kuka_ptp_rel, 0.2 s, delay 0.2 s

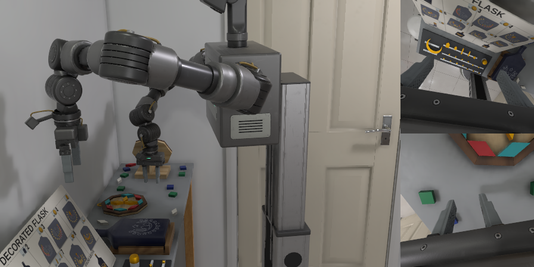R joints 66 60 -109 114 -57 -26 64, 348 -391 67, 0 0 -100, 96 -29 1, 41. L joints 114 37 -108 100 -84 19 151, 532 291 395, 0 0 -100, 0 -100 0, 110. Torso joints 933. Base. Camera 309 1408 814, -9 -95 -29, -99 10 -3

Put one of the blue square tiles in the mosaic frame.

R: PTP_REL {A1 -2.07, A2 3.70, A3 -0.65, A4 1.69, A5 2.94, A6 -1.63, A7 -6.69}
L: PTP_REL {A1 -0.03, A2 0.02, A3 -0.04, A4 -0.12, A5 0.02, A6 0.00, A7 -0.14}
